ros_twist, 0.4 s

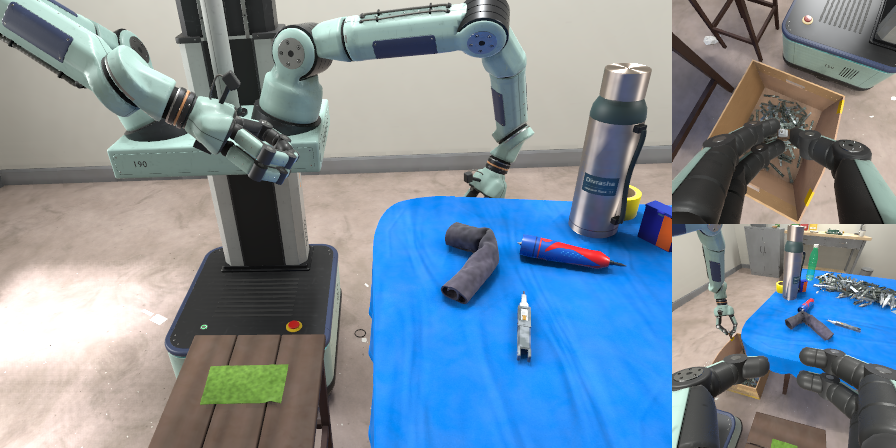R 500 247 934, -15 82 -55, 98 17 0, 32, tips 0 -28 158, 15 27 160, -15 26 160. L 68 630 516, 18 -38 -91, -90 -44 0, 6, tips 0 17 176, 15 -14 178, -15 -9 178. Camera 1281 391 1277, -85 -8 -52, -6 100 -7

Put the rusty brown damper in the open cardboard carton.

right_twist: {linear: {x: 0.000, y: 0.000, z: 0.000}, angular: {x: 0.00, y: 0.00, z: 0.00}}
right_gripper: {position: 0.032}
right_thumb: {thumb_x: 0.000, thumb_y: 0.000, thumb_z: 0.000}
right_index: {index_x: 0.000, index_y: 0.000, index_z: 0.000}
right_middle: {middle_x: 0.000, middle_y: 0.000, middle_z: 0.000}
left_twist: {linear: {x: -0.031, y: 0.002, z: -0.182}, angular: {x: 0.18, y: 0.10, z: 0.01}}
left_gripper: {position: 0.000}
left_thumb: {thumb_x: 0.000, thumb_y: 0.000, thumb_z: 0.000}
left_index: {index_x: 0.000, index_y: 0.000, index_z: 0.000}
left_middle: {middle_x: 0.000, middle_y: 0.000, middle_z: 0.000}
